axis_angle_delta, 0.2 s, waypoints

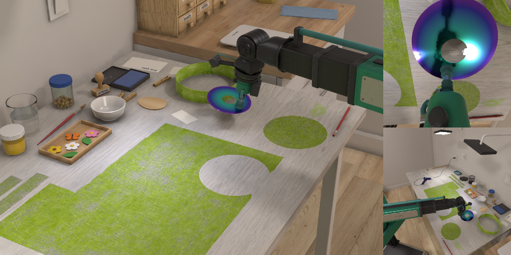R 624 353 816, 18 11 -98, 87 -48 10, 0. Camera -768 838 1647, 83 -21 -52, -25 -97 -1

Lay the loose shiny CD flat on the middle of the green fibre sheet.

position: -0.5 0.6 1.1; rotation: 0.48 -0.85 0.20 3.7
